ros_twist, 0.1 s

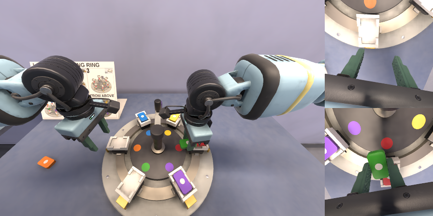R 417 -89 114, 0 0 -100, 99 14 0, 31. L 412 202 144, 1 0 -100, -98 18 -1, 56. Base. Head 0 41. Camera 215 0 449, 75 0 -66, 0 -100 0

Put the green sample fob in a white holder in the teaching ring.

right_twist: {linear: {x: -0.140, y: 0.216, z: -0.004}, angular: {x: -0.02, y: 0.04, z: 1.12}}
right_gripper: {position: 0.023}
left_twist: {linear: {x: -0.018, y: 0.252, z: -0.066}, angular: {x: -0.03, y: -0.02, z: -0.12}}
left_gripper: {position: 0.056}
cmd_vel: {linear: {x: 0.000, y: 0.000}, angular: {z: 0.00}}
head: {pan: 0.00, tilt: 0.00}
